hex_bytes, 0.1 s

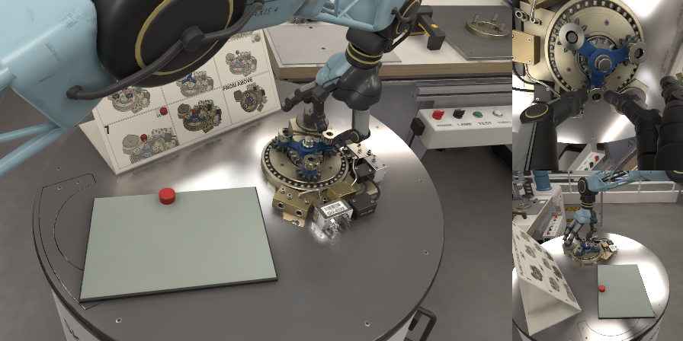R 185 509 687, -10 99 14, -62 -17 77, 23, tips 0 -26 175, 30 102 173, 0 20 177, -30 101 174. Base. Camera 584, 5 67 74, 100 -7 0

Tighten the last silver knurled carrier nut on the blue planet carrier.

80080080080E7A9A06F298008008008007E9808800800800800800800800800800
